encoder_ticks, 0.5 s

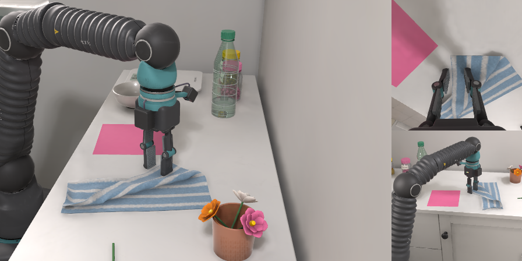R joints 33 14 75 0 91 -89, 500 -283 16, 0 0 -100, 83 -56 0, 30. Torso joints 150. Camera 595 -1049 460, -3 90 -43, 100 5 3
2420,2207,2904,2048,3081,1036,30,150

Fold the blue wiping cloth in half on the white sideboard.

2421,2215,2894,2048,3082,1036,8,149
